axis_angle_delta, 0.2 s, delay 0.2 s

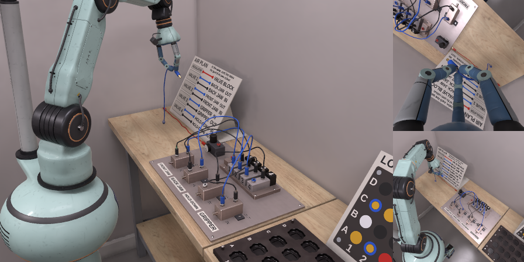R 494 197 329, 8 -21 -98, 7 98 -20, 7, tips 0 -15 147, 9 5 148, -9 5 147. Camera -279 -1015 755, 53 73 -44, 81 -59 -2

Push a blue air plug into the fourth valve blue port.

position: -0.9 -0.1 4.5; rotation: -0.83 -0.51 -0.22 4.0; gripper: 0.5; thumb: 0.0 -0.2 -0.2; index: -0.2 0.0 -0.2; middle: 0.2 -0.1 -0.1
